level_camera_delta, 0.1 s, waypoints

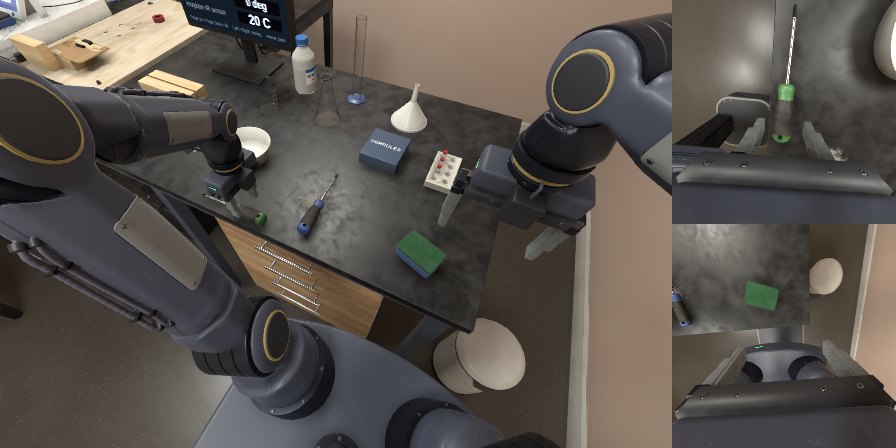R 211 339 211, 0 100 0, 89 0 -45, 110. L -214 532 414, 0 100 0, 44 0 90, 54. Camera 593, 0 83 55, 100 0 0

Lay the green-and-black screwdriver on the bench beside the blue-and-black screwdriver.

R500500500500500500500 L500502500500501500500
